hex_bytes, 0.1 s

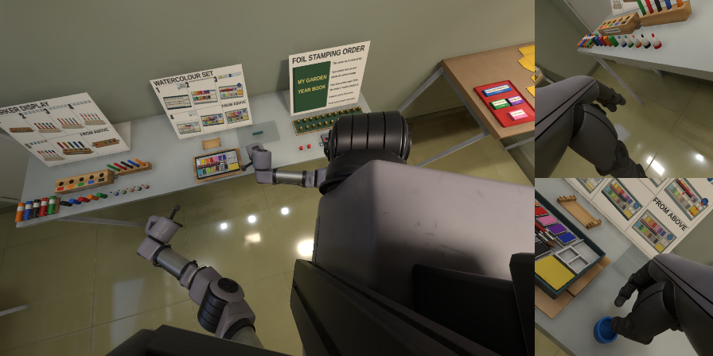R -73 840 382, 0 100 0, -38 0 93, 5, tips 15 32 124, 22 61 125, 5 43 75, -11 40 66, -27 38 60. L -449 828 59, 0 100 0, 98 0 -19, 96, tips 15 12 123, 26 -105 124, 5 -106 125, -16 -106 122, -40 -102 103. Base. Camera 888, 0 95 31, 100 0 0

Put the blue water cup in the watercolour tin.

80480583A800800800F20800800800800800800800800800800800800800800800800800800800800800000800800800800800800800800800800800800800800800800800800
